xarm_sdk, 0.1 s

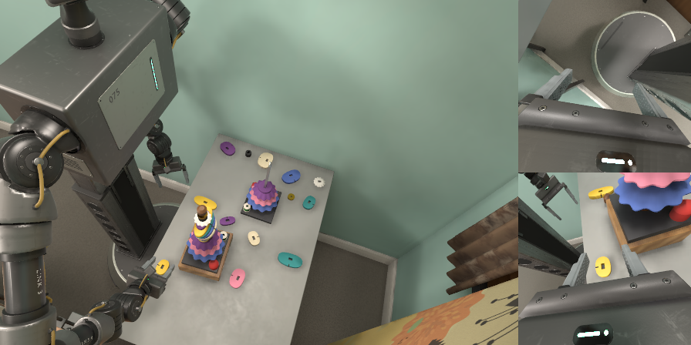R 221 -209 831, 0 81 -59, 100 0 0, 60. L 43 164 671, 30 -22 -93, -86 -48 -16, 110. Base. Camera 542 -443 1967, -11 53 -84, 93 35 9
right.set_servo_cartesian([221.4, -208.8, 830.9, 180.0, -53.8, 90.0])
right.set_gripper_position(461)
left.set_servo_cartesian([43.1, 164.3, 671.0, -170.0, -19.1, -64.4])
left.set_gripper_position(850)
base.move(0.0, 0.0, 0.0)

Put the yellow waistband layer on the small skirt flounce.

right.set_servo_cartesian([205.1, -202.6, 809.8, 180.0, -53.8, 90.0])
right.set_gripper_position(484)
left.set_servo_cartesian([43.4, 164.3, 670.9, -170.0, -19.1, -64.4])
base.move(-0.1, 0.0, 0.0)
